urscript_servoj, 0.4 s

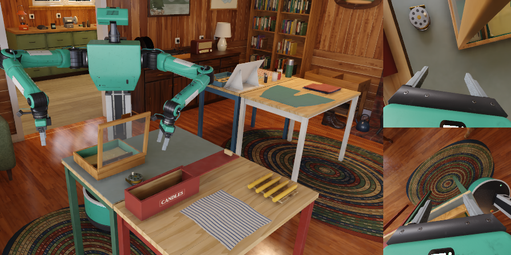R joints 101 47 -120 88 -81 69 -65, 634 -334 963, 0 -1 -100, -98 -21 0, 80. L joints 83 48 -101 90 96 -62 -41, 626 257 909, 4 -27 -96, -98 -18 0, 94. Torso joints 691. Base. Camera 2232 126 1696, -90 16 -39, 16 99 4
servoj([1.7659, 0.8201, -2.0944, 1.5307, -1.4079, 1.2065, -1.1387]) # right
rq_move(70) # right
servoj([1.4414, 0.8410, -1.7558, 1.5695, 1.6705, -1.0855, -0.7148]) # left
rq_move(38) # left
set_torso([0.691])
set_base([0.000, 0.000, 0.0000])

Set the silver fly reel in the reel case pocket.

servoj([1.7674, 0.8212, -2.0942, 1.5322, -1.4075, 1.2075, -1.1384]) # right
servoj([1.3431, 0.6483, -1.6529, 1.1624, 1.8929, -1.0412, -1.0472]) # left
set_base([0.000, 0.000, -0.0001])
